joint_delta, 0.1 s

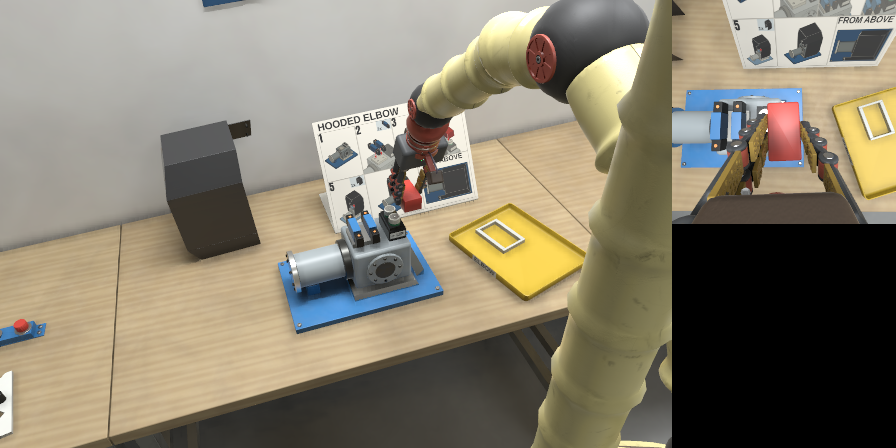R joints -22 28 27 73 1 28 -1, 748 299 254, 36 16 -92, 38 -92 -1, 40. Torso joints 379. Base. Camera -212 300 969, 76 13 -64, 10 -99 -9

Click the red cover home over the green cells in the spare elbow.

R474520497483478500554492 B500500500
